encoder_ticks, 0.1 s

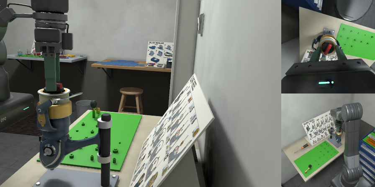R joints 26 32 83 0 65 135, 474 -272 254, 0 0 -100, -34 94 0, 50. Torso joints 471. Base. Camera 747 -768 373, -13 96 -25, 99 15 5
2339,2413,2994,2045,2786,3580,50,471,0,0,2048

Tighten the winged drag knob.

2342,2412,2993,2050,2787,3267,50,471,0,0,2048
